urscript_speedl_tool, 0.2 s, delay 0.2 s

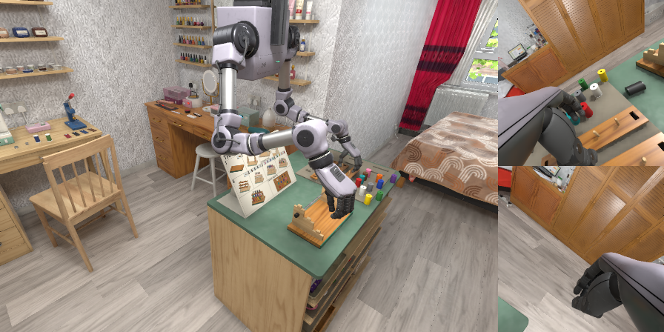R 249 452 560, 0 100 0, 76 0 -65, 3, tips 15 37 125, 21 56 125, 5 55 125, -12 57 122, -30 57 109. L 541 680 1196, -10 99 -5, -76 -4 65, 59, tips 15 -10 124, 24 -83 126, 5 -83 125, -14 -84 122, -36 -83 110. Base. Camera 1510, 1 49 87, 100 -2 0

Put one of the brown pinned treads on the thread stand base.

speedl(in_tool([0.000, 0.000, 0.000, 0.00, 0.00, 0.00]), a=5) # right
rq_move(244) # right
set_thumb([0.000, 0.000, 0.000]) # right
set_index([0.000, 0.000, 0.000]) # right
set_middle([0.000, 0.000, 0.000]) # right
set_ring([0.000, 0.000, 0.000]) # right
set_little([0.000, 0.000, 0.000]) # right
speedl(in_tool([-0.008, 0.002, 0.067, 0.03, -0.05, 0.01]), a=5) # left
rq_move(115) # left
set_thumb([0.000, 0.009, 0.000]) # left
set_index([-0.001, 0.009, 0.000]) # left
set_middle([0.000, 0.000, 0.000]) # left
set_ring([0.000, 0.000, 0.000]) # left
set_little([0.000, 0.000, 0.000]) # left
set_base([0.000, 0.000, 0.00])
